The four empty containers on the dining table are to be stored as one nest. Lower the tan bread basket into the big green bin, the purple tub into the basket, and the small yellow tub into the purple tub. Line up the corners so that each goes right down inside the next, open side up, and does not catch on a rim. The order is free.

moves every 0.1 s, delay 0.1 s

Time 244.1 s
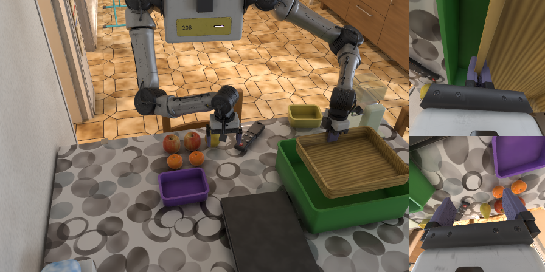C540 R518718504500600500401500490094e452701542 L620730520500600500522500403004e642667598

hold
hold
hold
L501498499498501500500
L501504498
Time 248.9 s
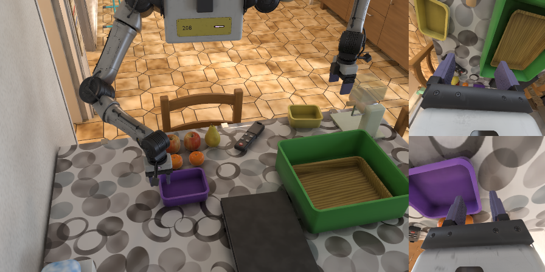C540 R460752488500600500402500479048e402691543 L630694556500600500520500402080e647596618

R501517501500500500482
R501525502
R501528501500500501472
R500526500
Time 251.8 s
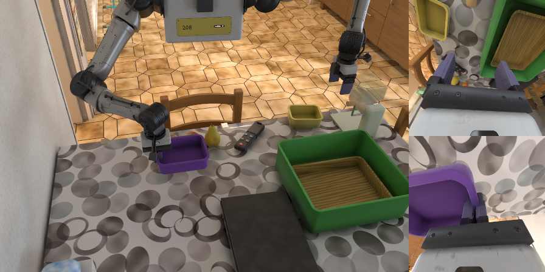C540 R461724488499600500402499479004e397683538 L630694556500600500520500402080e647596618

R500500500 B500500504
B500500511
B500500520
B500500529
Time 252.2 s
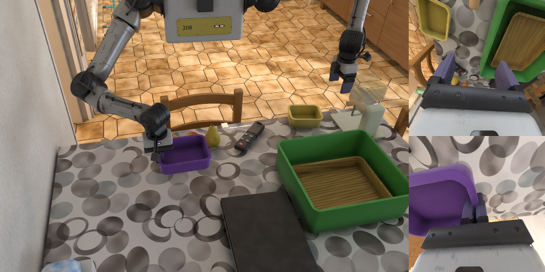C540 R464724487500600500403500476004e399683535 L631694560500600500523500403080e647596622

B500500538
B500500546
B500500553
B500500559
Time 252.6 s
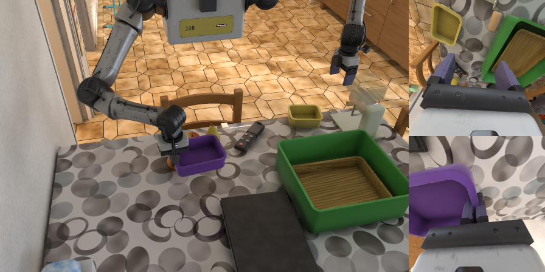C540 R480724484500600500406500465004e409683524 L637694577500600500535500406080e644596640

B500500565
B500500571
B500500577
B500500581
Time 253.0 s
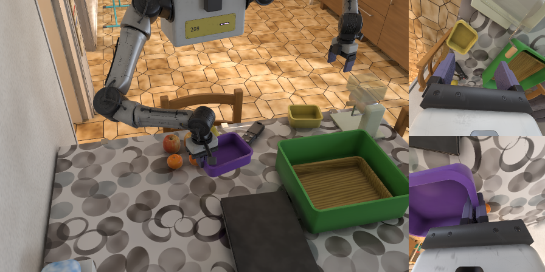C540 R507724482500600500415500447004e429683508 L642694605500600500552500415080e636596668

B500500583
B500500586
B500500588
B500500588
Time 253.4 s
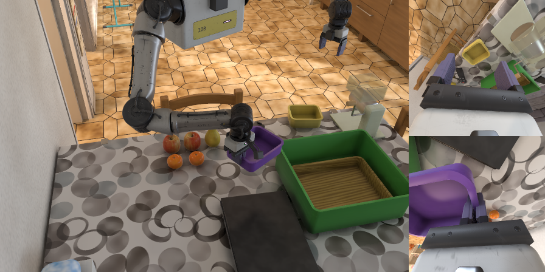C540 R538724488500600500431500428004e457683494 L640694640500600500571500430080e619596700

B500500587
B500500586
B500500585
B500500582
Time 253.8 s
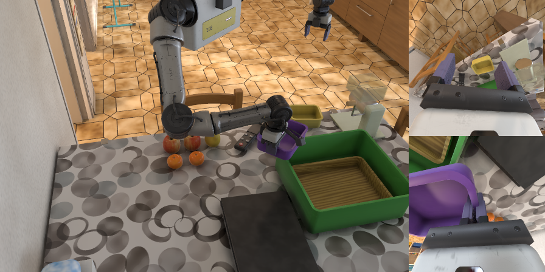C540 R568724502500600500450500413004e488683488 L629694674500600500586499450080e594596727

B500500578
B500500573
B500500568
B500500563
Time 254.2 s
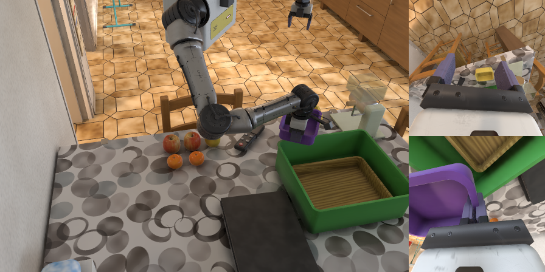C540 R590724519500600500470500405004e515683488 L613694700500600500595499469080e568596745

B500500556
R500499500 B500500548
B500500540
B500500533
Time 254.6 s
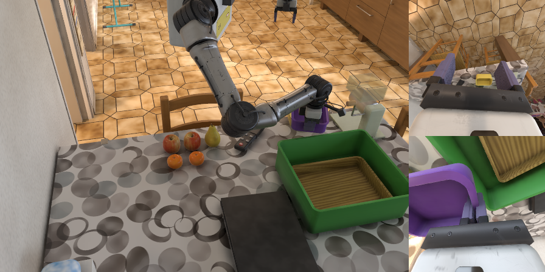C540 R603724533500600500484500401004e532683492 L600694715500600500599500483080e549596753

B500500525
B500500516
hold
hold
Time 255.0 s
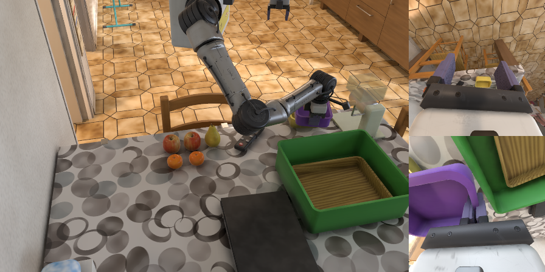C540 R607724539500600500489500401004e539683494 L595694721500600500599500488080e542596756

R500499500501500500500
hold
hold
R500499493500504500500
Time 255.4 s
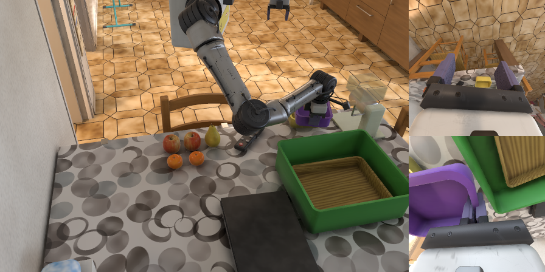C540 R606724539500600500489500401004e538683493 L595694720500600500599500488080e542596756

R500499485500509500500
R501500477501514500500
R501500472501518500500
R501500469500520500500
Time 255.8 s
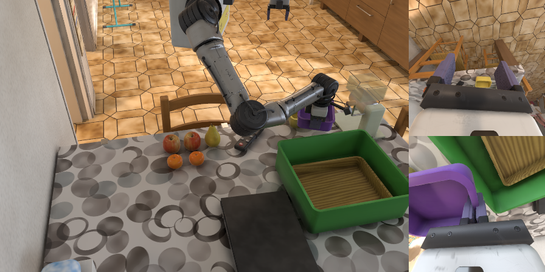C540 R607724530500600500471500404004e535682491 L595694720500600500599500488080e542596756

R500499468500520500500
R501499468500520499500
R501499468500520499500
R501500468500520500500
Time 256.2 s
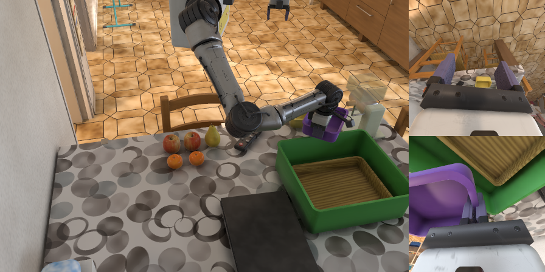C540 R607724517500600500445500417004e531681487 L595694720500600500599500488080e542596756

R500500469501520500500
R501499468501520500500
R501499468500520499500
R501500468500520499500
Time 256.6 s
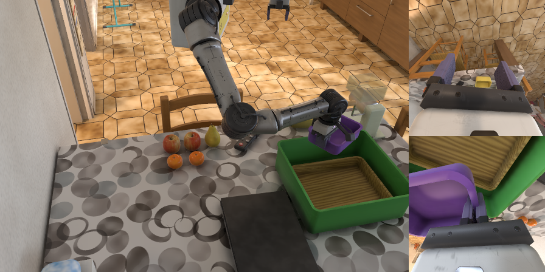C540 R607724504500600501423500436004e528680485 L595694720500600500599500488080e542596756

R500502468500520500500
R500506469500520500500
R501510471500520500500
R501515475500519499500
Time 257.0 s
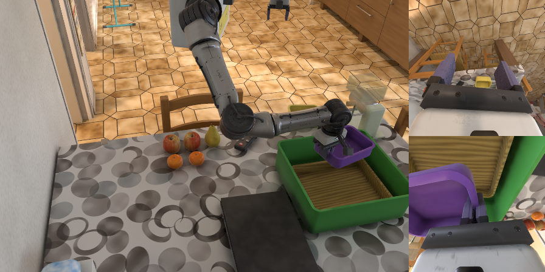C540 R607726491500600500408500461004e526680484 L595694720500600500599500488080e542596756

R501518480500518499500
R501522486500513499500
R500523491500508500500
R500520495
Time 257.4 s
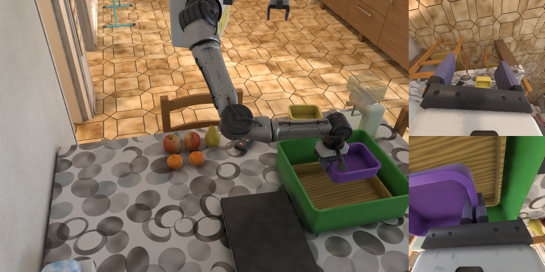C540 R607735485500600501402500479004e526682486 L595694720500600500599500488080e542596756

R500513498
R501507499
hold
hold
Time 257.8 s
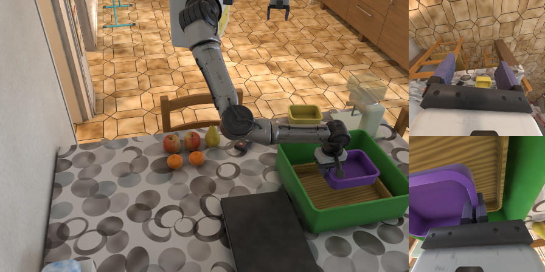C540 R608739484500600501402500480004e527683487 L595694720500600500599500488080e542596756

hold
hold
R499510499499500499500e500500500
R499523499
R499537499
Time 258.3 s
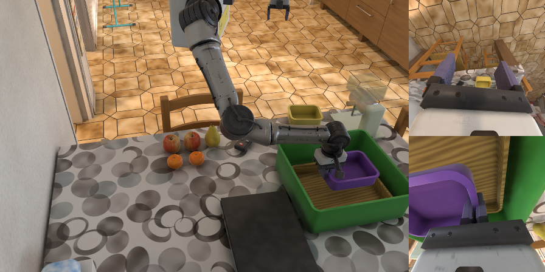C540 R607743484500600500402500480004e527684488 L595694720500600500599500488080e542596756

R500544501
R500542501500500499500
R500534500
R500523499
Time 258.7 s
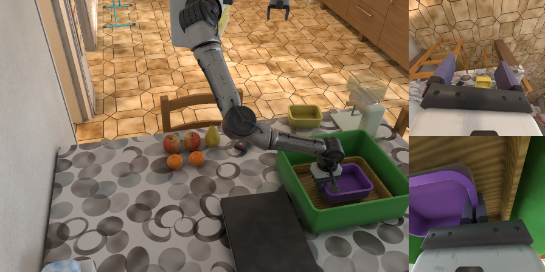C540 R607760484500600500402500480004e530689494 L595694720500600500599500488080e542596756

R500516500499500500522
R501508500
hold
hold
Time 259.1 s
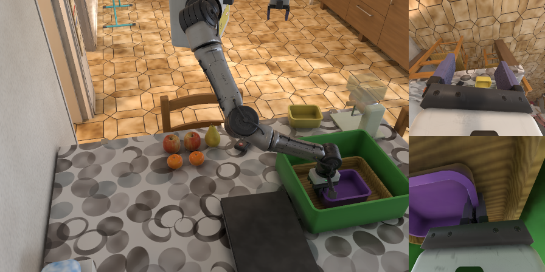C540 R607764484500600499402500480010e532690496 L595694720500600500599500488080e542596756

R499500500
hold
hold
hold
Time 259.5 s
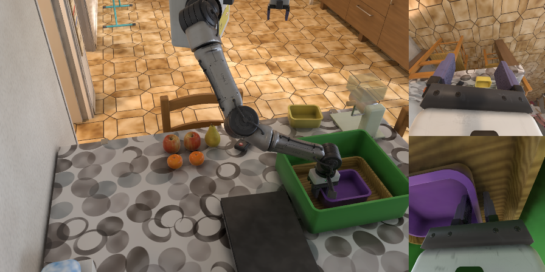C540 R607764484500600499402500480026e531690496 L595694720500600500599500488080e542596756

R500488500
R500475500501500500500
R501460499
R501452500501500500522
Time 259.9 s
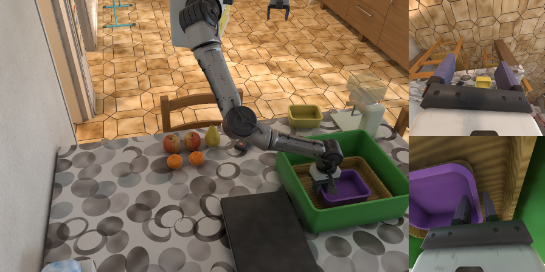C540 R607755484500600500402500480026e529688492 L595694720500600500599500488080e542596756

R500447505501501500500e490484480
R499448511501502500500
R499455524
R498465538500502500500
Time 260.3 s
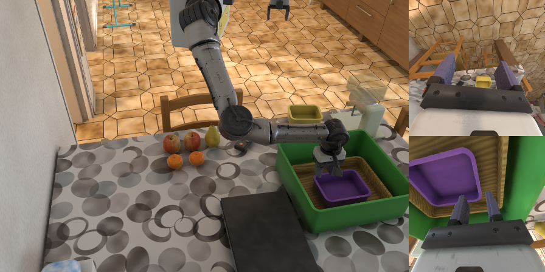C540 R607734488501600500402501482044e525683486 L595694720500600500599500488080e542596756

R498480550500502500500
R497491555501503501500
R497498557501503501500
R497500558
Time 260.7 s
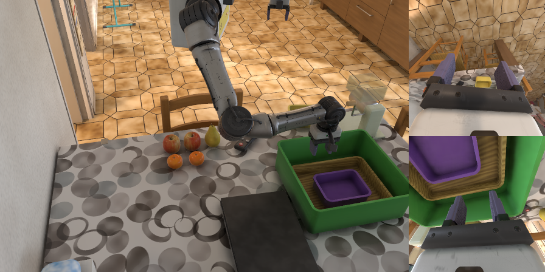C540 R606729510500600500401500486048e526687490 L595694720500600500599500488080e542596756

R497501557500502500500e510514519
R497501557500502500500
R497500556500502500500
R497500556500502500500
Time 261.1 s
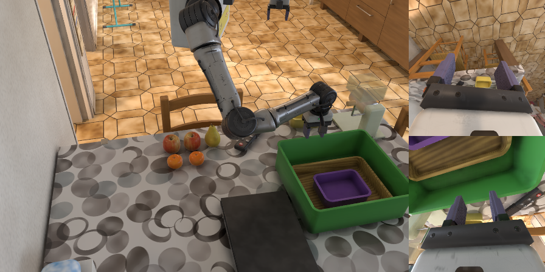C540 R605729533501600500401501488048e531693499 L595694720500600500599500488080e542596756

R497500557500503500500
R497500557
R497501556501502500500e515512531
R497500556501502500500
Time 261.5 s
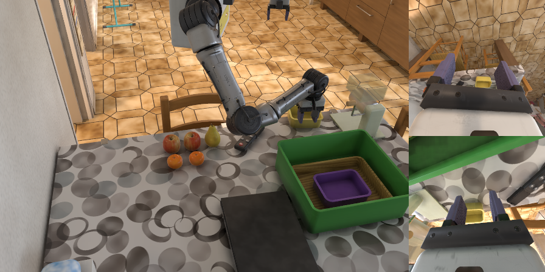C540 R603729556501600500400501492048e536699511 L595694720500600500599500488080e542596756

R497499556500503500500
R497500557e518505533
R497501556500502500500e520500529
R497502555500502500500e518500532
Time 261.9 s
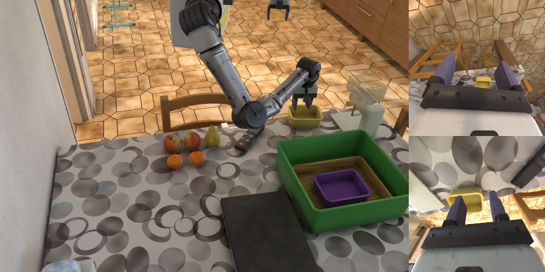C540 R602729579501600500400501495048e544701525 L595694720500600500599500488080e542596756

R497508553500503500500e512505538
R497518550501502500500e506507538
R497530538501502500500e499508530
R498538525500502500500e495507522
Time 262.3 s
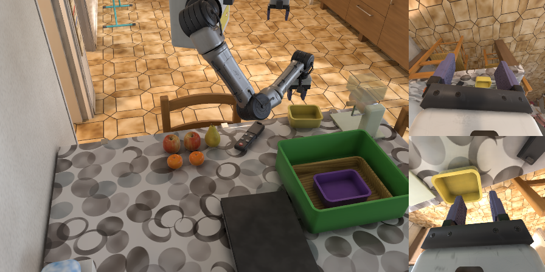C540 R601736599500600500400500498048e547703539 L595694720500600500599500488080e542596756

R499538512500502500500
R500532504
R500522500
R500514499
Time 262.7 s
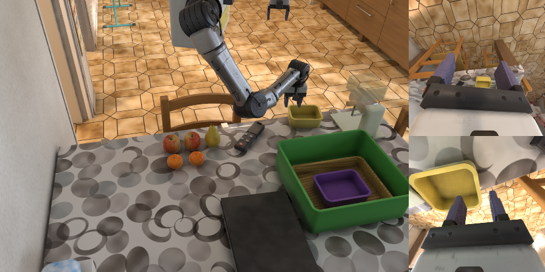C540 R601749602500600500400500500048e544706543 L595694720500600500599500488080e542596756

R500506500
R500503500
hold
hold
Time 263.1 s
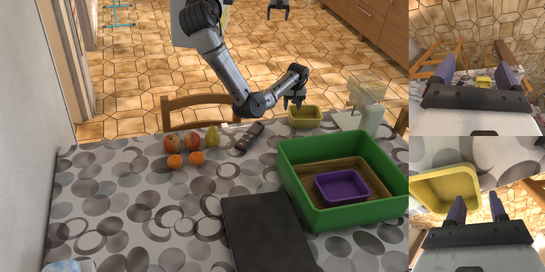C540 R601751602500600500400500500048e544706544 L595694720500600500599500488080e542596756

R500507500
R500515500500500500482
R500522500
R500523500500500500472
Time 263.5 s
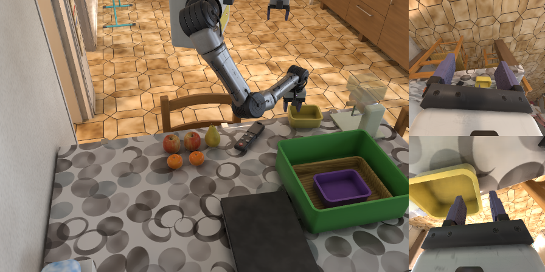C540 R601756602500600500400500500048e543707545 L595694720500600500599500488080e542596756

R500521500
R500516500
R500509500
hold
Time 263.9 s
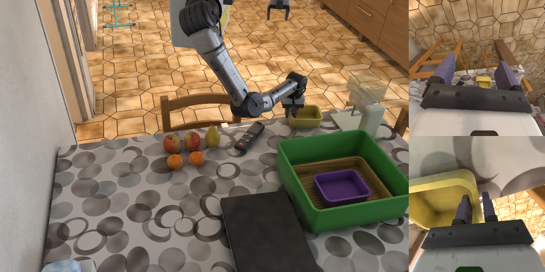C540 R601763602500600500400500500020e542707546 L595694720500600500599500488080e542596756

hold
R500500500500500500480
hold
hold
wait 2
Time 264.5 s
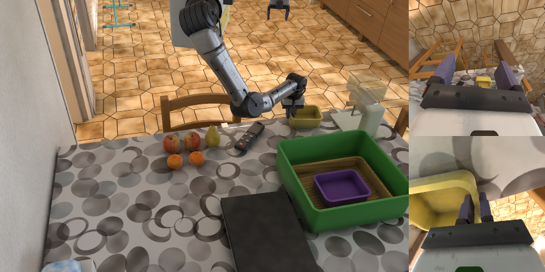C540 R601763602500600500400500500005e542707546 L595694720500600500599500488080e542596756

hold
hold
hold
R500489500e504498496
R500477500e505496493
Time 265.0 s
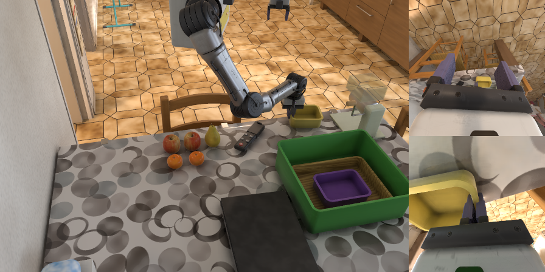C540 R601763602500600500400500500004e542707546 L595694720500600500599500488080e542596756

R501462500500500500500e507495492
R501453501e508495493
R500446500e510493494
R500443498e511492494
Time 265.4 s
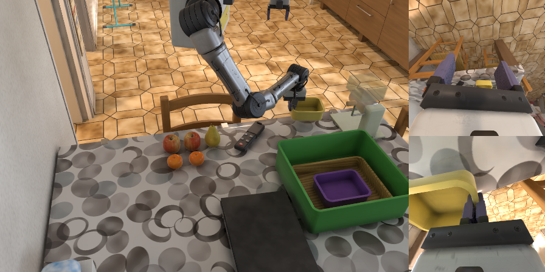C540 R601747602500600500400500500004e545705543 L595694720500600500599500488080e542596756

R497445492e510492491
R493449483500499500500e506493485
R487460469500498500500e502491468
R483474457500497500500e500485448
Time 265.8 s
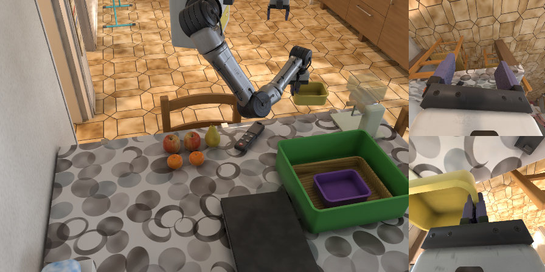C540 R599725598500600501400500499004e548702536 L595694720500600500599500488080e542596756

R481488448499497501500e498477434
R481495445499498501500e490476434
R486499444500498501500e481481442
R491500444500498500500e475484450
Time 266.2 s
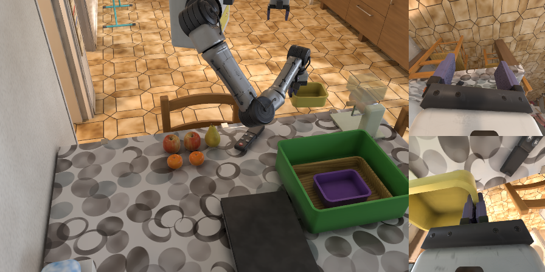C540 R591720577500600500400500495004e544693511 L595694720500600500599500488080e542596756

R498500443500498500500e475484456
R504500442500498500500e477482460
R508500442500497500500e479481464
R511499443e481480469
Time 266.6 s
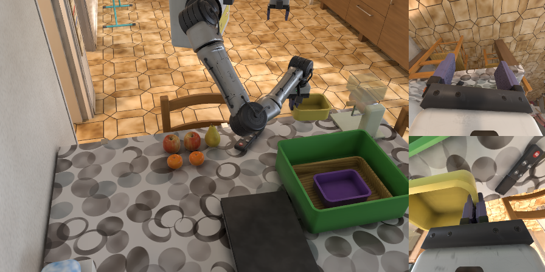C540 R591720554499600500400499492004e534686494 L595694720500600500599500488080e542596756

R513499445500498499500e484480473
R515500445499498499500
R517499445499497499500
R519499445
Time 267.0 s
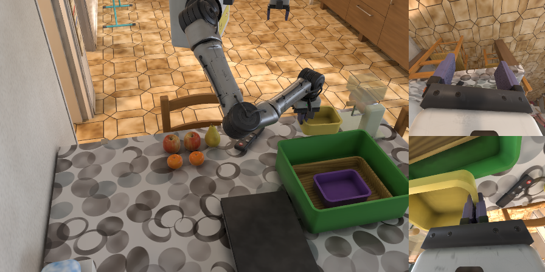C540 R596720531500600500401500488004e529679484 L595694720500600500599500488080e542596756

R519499446500498500500
R519500446500497500500
R519500446500497499500
R519501447500498499500
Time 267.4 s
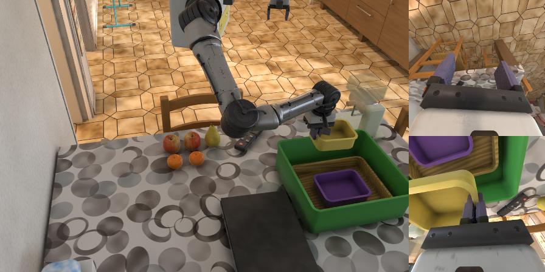C540 R604721509499600500401499484004e528673480 L595694720500600500599500488080e542596756

R519508448499498499500
R518519453499498499500
R513532465500498499500
R508540478
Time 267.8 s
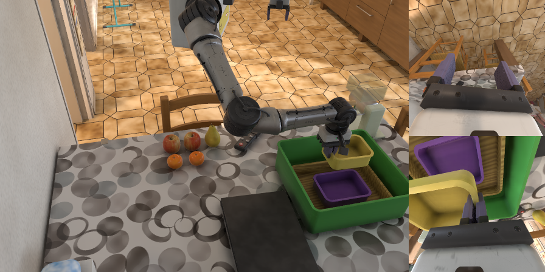C540 R611726489500600500402500482004e531672481 L595694720500600500599500488080e542596756

R503540490
R502534498
R501524501
R500515501
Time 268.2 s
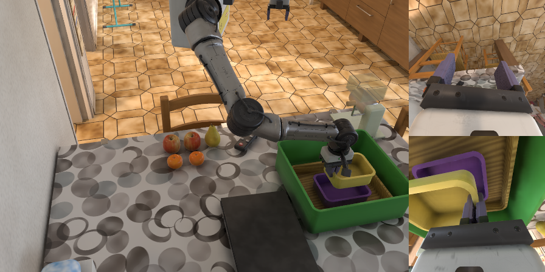C540 R613741485500600500402500481004e533677485 L595694720500600500599500488080e542596756

R500507500
hold
hold
R500499500
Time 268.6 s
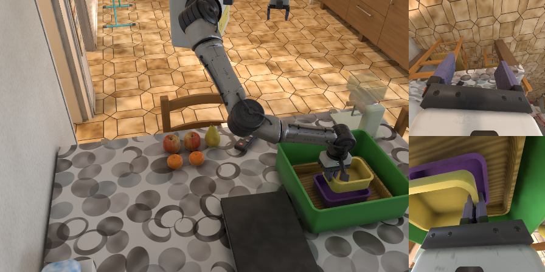C540 R613743485500600500402500481004e533678486 L595694720500600500599500488080e542596756

R500500500
R500507499500499500500
R500515499
R499520499
R500520500
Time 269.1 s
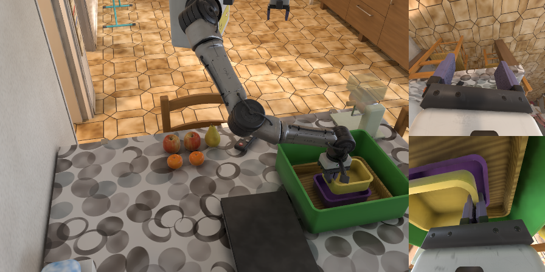C540 R613747484499600500402500480004e534680488 L595694720500600500599500488080e542596756

R501520500
R501519500
R500519500
R500518499
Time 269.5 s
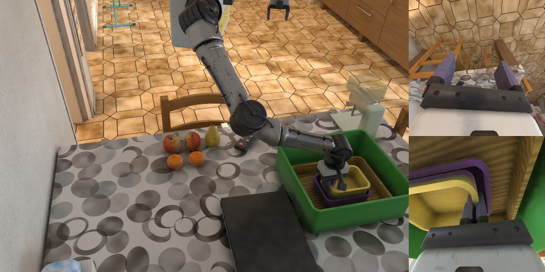C540 R613756484500600500402500480004e537682492 L595694720500600500599500488080e542596756

R500511500
R500504500
hold
hold
